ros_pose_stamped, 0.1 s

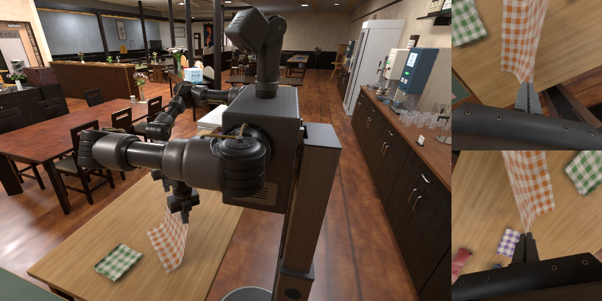R 482 -111 201, -2 3 -100, 71 70 1, 2. L 318 51 202, 3 -2 -100, -71 -70 -1, 2. Base. Camera -3 654 841, 23 -86 -45, -97 -26 0
right_pose: {position: {x: 0.4824, y: -0.1109, z: 0.2011}, orientation: {x: -0.385, y: -0.923, z: -0.010, w: 0.016}}
right_gripper: {position: 0.0018}
left_pose: {position: {x: 0.3181, y: 0.0511, z: 0.2015}, orientation: {x: 0.922, y: -0.387, z: 0.018, w: 0.005}}
left_gripper: {position: 0.0016}
base: {forward: 0.0000, left: 0.0000, turn_left: 0.000}

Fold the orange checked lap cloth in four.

right_pose: {position: {x: 0.4624, y: -0.1324, z: 0.1789}, orientation: {x: -0.386, y: -0.923, z: -0.008, w: 0.014}}
right_gripper: {position: 0.0051}
left_pose: {position: {x: 0.2962, y: 0.0320, z: 0.1781}, orientation: {x: 0.922, y: -0.388, z: 0.017, w: 0.006}}
left_gripper: {position: 0.0000}
